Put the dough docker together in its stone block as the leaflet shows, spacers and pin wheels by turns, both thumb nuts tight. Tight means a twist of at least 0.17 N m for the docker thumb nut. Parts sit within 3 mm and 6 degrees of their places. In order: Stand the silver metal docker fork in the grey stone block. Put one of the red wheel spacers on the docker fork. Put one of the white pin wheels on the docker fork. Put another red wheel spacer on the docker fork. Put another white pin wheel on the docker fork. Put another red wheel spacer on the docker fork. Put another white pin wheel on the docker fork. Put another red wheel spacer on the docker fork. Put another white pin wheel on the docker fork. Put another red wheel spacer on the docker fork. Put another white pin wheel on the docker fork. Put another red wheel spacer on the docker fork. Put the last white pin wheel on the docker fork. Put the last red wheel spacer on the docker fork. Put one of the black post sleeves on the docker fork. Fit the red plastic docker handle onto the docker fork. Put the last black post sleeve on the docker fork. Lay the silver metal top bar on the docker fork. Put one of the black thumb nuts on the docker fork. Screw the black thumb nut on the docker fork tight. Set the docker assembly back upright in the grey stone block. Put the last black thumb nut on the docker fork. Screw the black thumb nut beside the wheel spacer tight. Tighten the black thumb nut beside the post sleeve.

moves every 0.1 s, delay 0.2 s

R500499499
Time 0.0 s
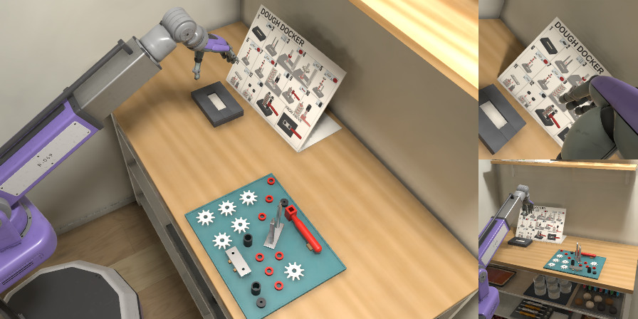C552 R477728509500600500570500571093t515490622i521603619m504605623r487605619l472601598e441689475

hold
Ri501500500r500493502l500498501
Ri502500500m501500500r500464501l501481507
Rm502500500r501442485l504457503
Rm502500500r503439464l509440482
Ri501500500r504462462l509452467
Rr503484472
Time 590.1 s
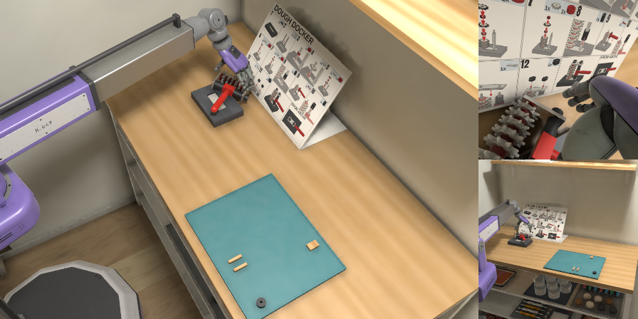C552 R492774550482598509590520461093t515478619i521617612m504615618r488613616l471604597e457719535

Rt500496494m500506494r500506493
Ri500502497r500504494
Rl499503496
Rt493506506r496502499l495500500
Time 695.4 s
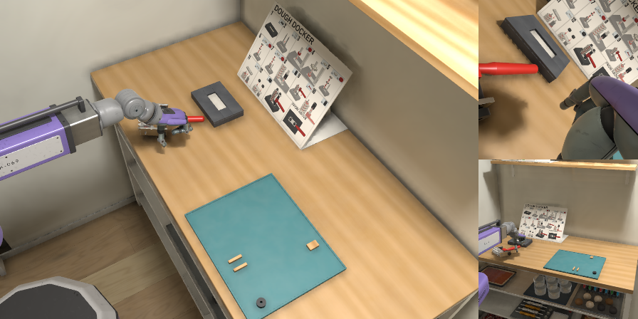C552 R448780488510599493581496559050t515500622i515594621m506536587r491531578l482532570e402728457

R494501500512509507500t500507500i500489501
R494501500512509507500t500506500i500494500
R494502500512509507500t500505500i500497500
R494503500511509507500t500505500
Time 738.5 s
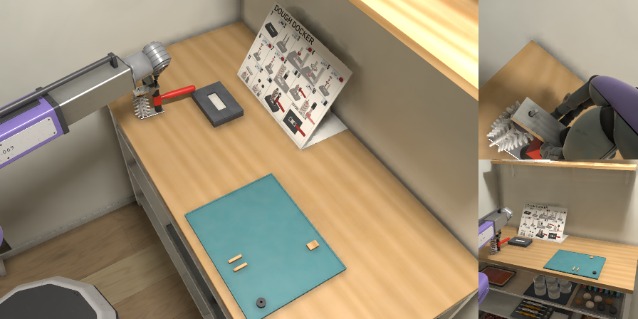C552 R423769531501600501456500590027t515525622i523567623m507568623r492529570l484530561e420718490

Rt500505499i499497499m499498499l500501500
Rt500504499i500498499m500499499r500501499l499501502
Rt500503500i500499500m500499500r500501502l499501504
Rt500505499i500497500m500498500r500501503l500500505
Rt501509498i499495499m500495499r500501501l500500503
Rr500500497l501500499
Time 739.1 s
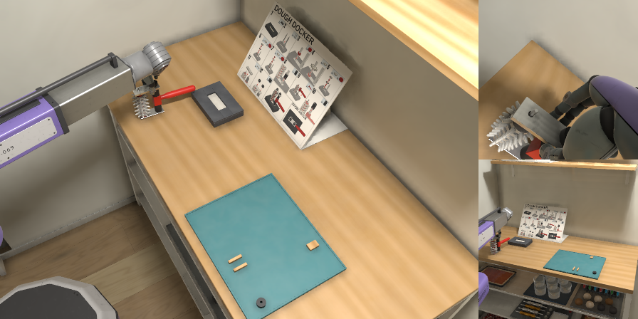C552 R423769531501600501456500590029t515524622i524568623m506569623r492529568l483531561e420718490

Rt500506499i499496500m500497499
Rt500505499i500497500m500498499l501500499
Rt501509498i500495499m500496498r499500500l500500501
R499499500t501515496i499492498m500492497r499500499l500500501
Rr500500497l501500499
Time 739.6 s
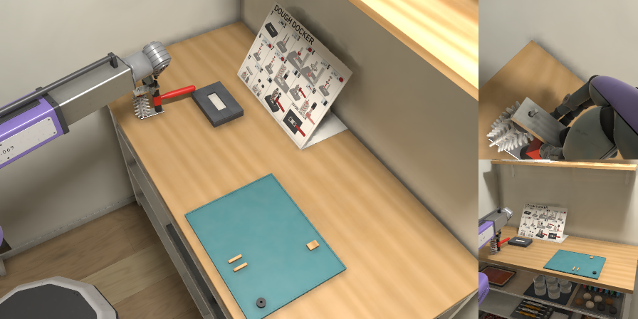C552 R423769531501600501456500590028t515525622i524568623m506568623r492529568l483531560e420718490

Rt502517494i499491498m499492497r500500496l501500498
R500499499t502518494r500500496l501500497
Rm499491497r500500497
hold
Rt502517495i498490498
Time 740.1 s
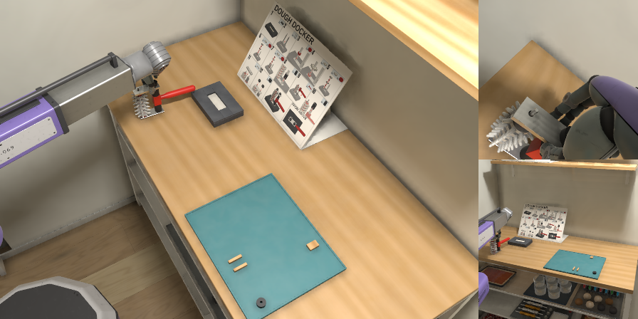C552 R423769532501600501456500590027t515526621i524567623m506568622r492529564l483531557e419718490

hold
hold
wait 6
R500497499
R500495499
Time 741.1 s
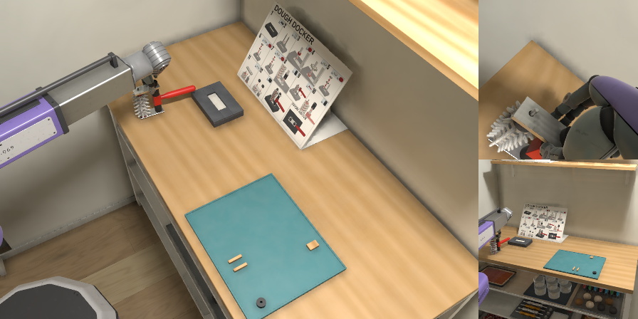C552 R423769532501600501456500590027t515526622i523567623m506568622r492529564l483531557e419718490

R499495499
R499495499
R499496498
hold
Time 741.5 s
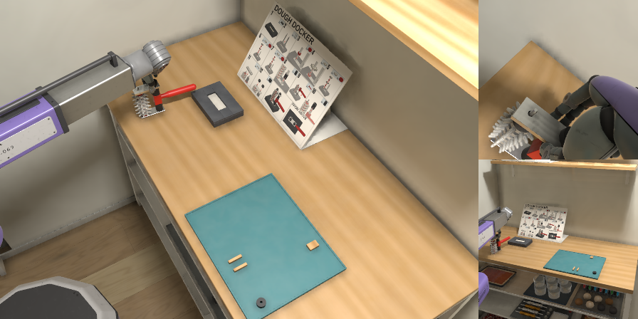C552 R423768532501600501456500590027t516525622i523567623m506567622r492529564l483531557e419718490

hold
hold
hold
Rt500517495r499500498
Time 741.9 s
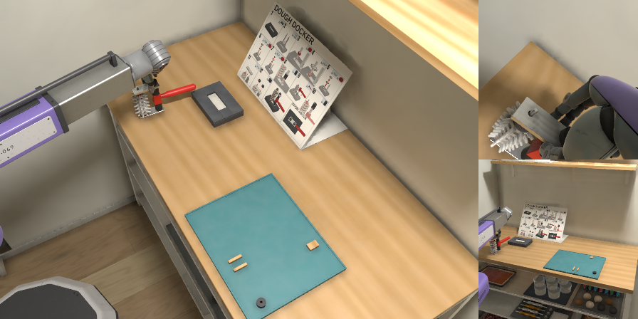C552 R423768532501600501456500590027t516525622i523567623m506567622r492529564l483531557e419717490

hold
hold
hold
hold
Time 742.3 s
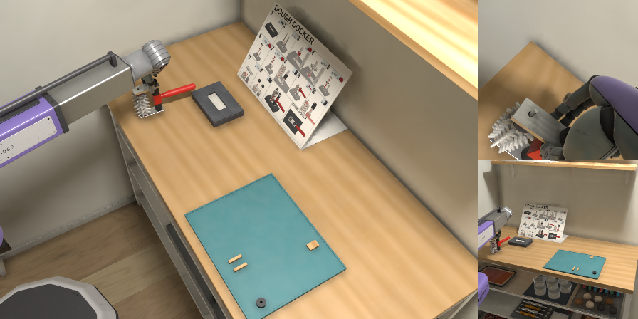C552 R423768532501600501456500590027t515525622i523567623m506567622r492529564l483531557e419717490

hold
hold
Rt502517495i500491498m500492498r500500499
hold
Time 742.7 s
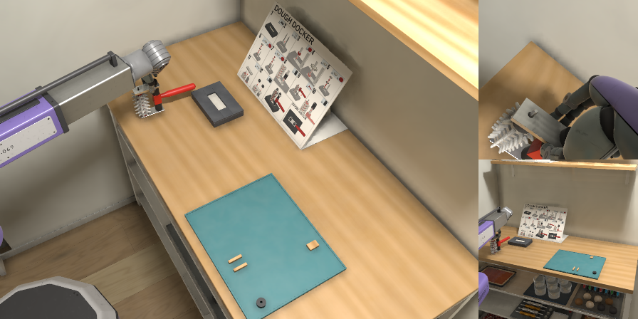C552 R423768532501600501456500590027t515525622i523567623m506568622r492529564l483531557e419717490

hold
hold
Rt502515495i498492498m500492497
Rt502515496m500493497
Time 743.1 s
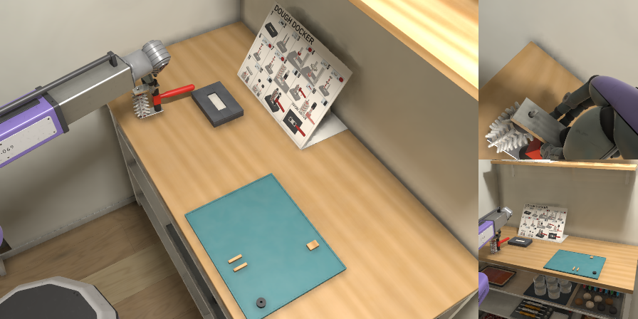C552 R423768532501600501456500590027t515525622i524567623m506568623r492529564l483531557e419717490

hold
Rt502517495m499492497
Rt502518494i499491498
hold
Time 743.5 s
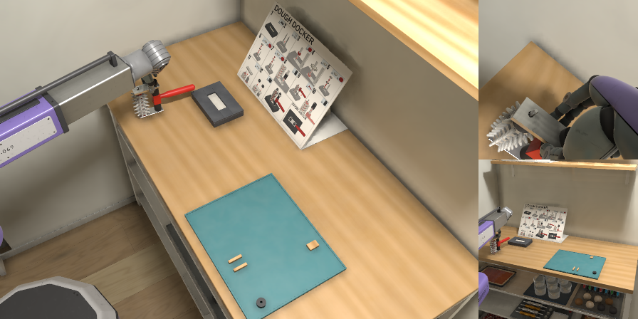C552 R423768532501600501456500590027t515525622i523567623m506568623r492529564l483531557e419717490

hold
hold
hold
hold
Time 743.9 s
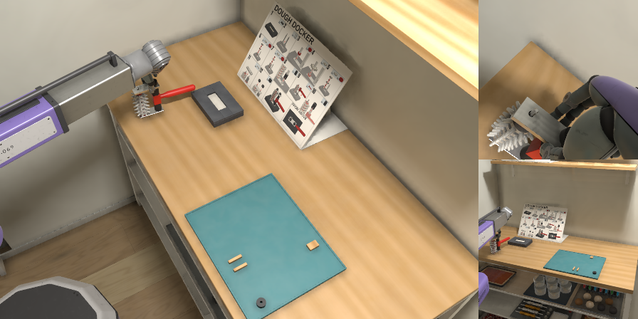C552 R423768532501600501456500590027t515525622i523567623m506568623r492529564l483531557e419717490

hold
hold
hold
hold
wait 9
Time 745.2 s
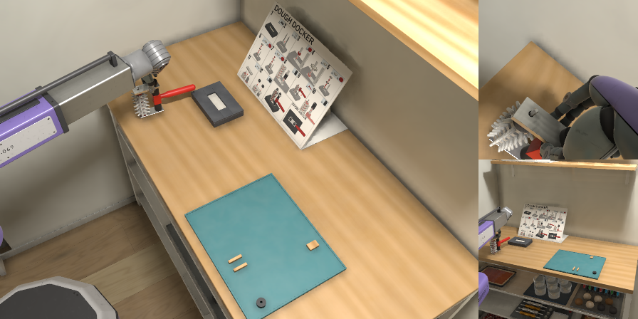C552 R423768532501600501456500590027t515525622i523567623m506568623r492529564l483531557e419717490

hold
hold
hold
Rt501518495
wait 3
R500497499
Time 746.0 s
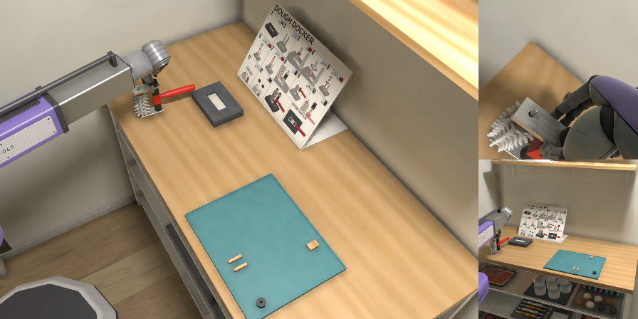C552 R423768532501600501456500590027t515525622i523567623m506568623r492529564l483531557e419717490

hold
R499496499
R499495499500501501500
R499494499
R500492499500502500500
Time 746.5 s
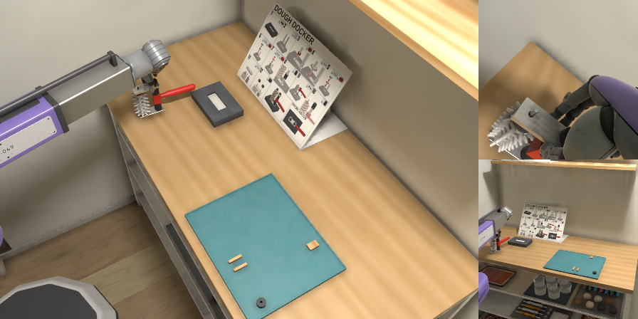C552 R423767532501600501456500590027t515525622i523567623m506568623r492529564l483531557e419717490

R500490499500503500500
R500487499500504500500
R500485499500504500500
R501484499500505500500
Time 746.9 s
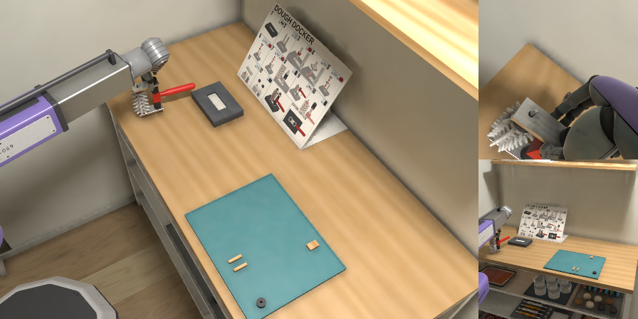C552 R423765532501600500458500591027t515525622i523567623m506568623r492529564l483531557e419715490

R506486499500507500500
R511489500500510500500
R515492500500512500500
R516495499500513499500
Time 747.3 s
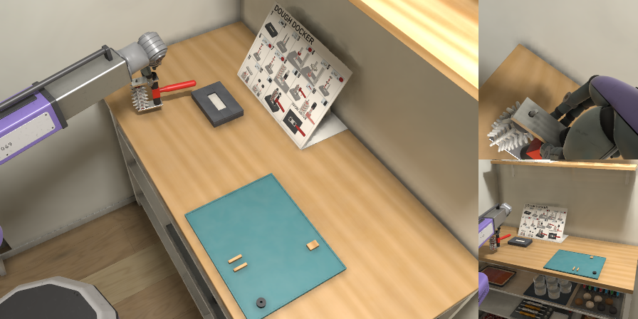C552 R423760532501600500465500594027t515525622i523567623m506568623r492529564l483531557e418711489

R517498498500513499500
R517498499501513500500
R517498499501512500500
R517497499500512499500
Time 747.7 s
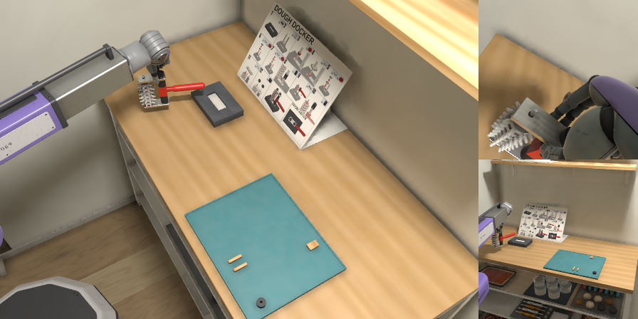C552 R430758532501600500482501598027t515525622i523567623m506568623r492529564l483531557e420709488

R516498499500513499500
R516498500500513500500
R517499500500513500500
R518498500500513499500
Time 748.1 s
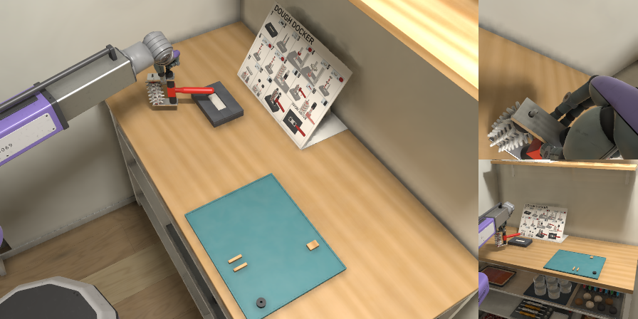C552 R437758533501600500500500600027t515525622i523567623m506568623r492529564l483531557e422709488

R517498500500513499500
R517498500500513500500
R517498499500512500500
R517498499501512499500
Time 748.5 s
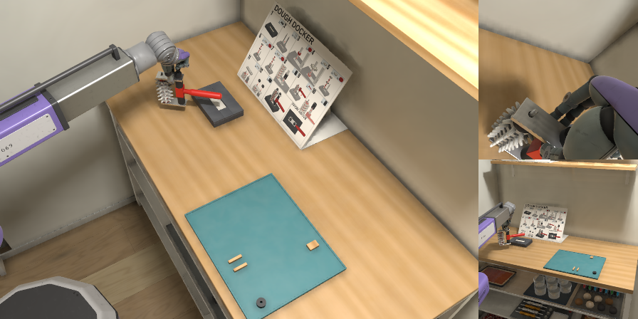C552 R444759533501600499518500598027t515525622i523567623m506568623r492529564l483531557e424709488

R517498499501513499500
R517498499500513499500
R517498499500512500500
R517498500500513500500
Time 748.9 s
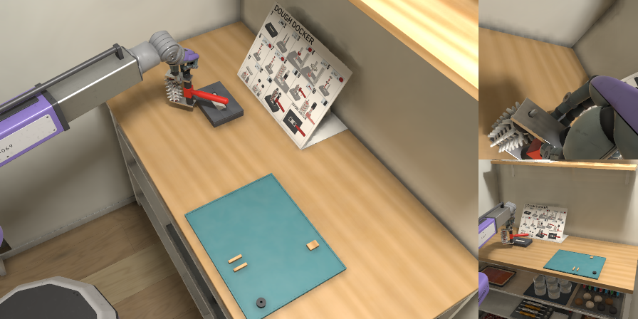C552 R452759534501600500535500594027t515525622i523567623m506568623r492529564l483531557e426710489

R517498500500513500500
R517498500500512499500
R518498500500512499500
R517498500500513499500
